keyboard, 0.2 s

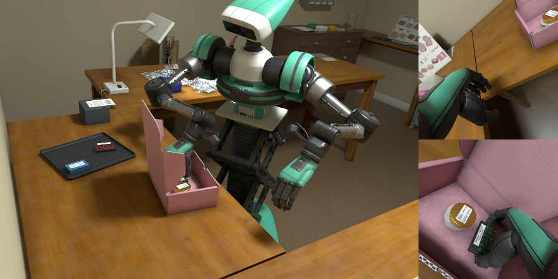R -62 682 1035, -1 100 0, -85 0 -53, 74, tips 15 4 124, 24 93 125, 6 93 125, -10 42 56, -22 41 51. L 268 609 846, 1 100 0, 79 -1 61, 47, tips 15 -16 125, 21 -78 126, 4 -78 125, -13 -78 122, -27 -80 109. Base. Camera 1525, 4 46 89, 100 -8 0

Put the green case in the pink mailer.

R> d3 r24 w2 z9 thumb 0 -6 0 index 0 4 0 middle 0 4 0 ring 0 0 1
